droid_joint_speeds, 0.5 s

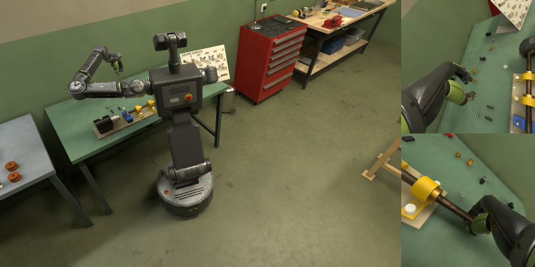R joints 54 18 -88 122 19 -91 76, 350 43 890, 0 0 -100, 93 36 0, 0, tips 14 40 123, 17 50 124, 5 46 123, -12 48 121, -29 57 110. L joints 136 85 -113 120 101 -70 7, 399 318 1155, 0 0 -100, -87 50 0, 26, tips 15 -26 124, 24 -67 125, 6 -67 125, -10 -40 66, -21 -39 59. Torso joints 471. Base. Camera -1131 228 1980, 67 -22 -71, -31 -95 0

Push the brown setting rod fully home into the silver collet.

[-0.02, -0.08, -0.01, -0.03, -0.02, -0.05, 0.03, 1.00, 0.000, 0.000, 0.000, 0.000, 0.000, 0.000, 0.000, 0.000, 0.000, 0.000, 0.000, 0.000, 0.000, 0.000, 0.000, 0.00, 0.00, 0.00, 0.00, 0.00, 0.00, 0.00, 0.73, 0.000, 0.000, 0.000, 0.000, 0.000, 0.000, 0.000, 0.000, 0.000, 0.000, 0.000, 0.000, 0.000, 0.000, 0.000, 0.000, 0.000, 0.000, 0.000]
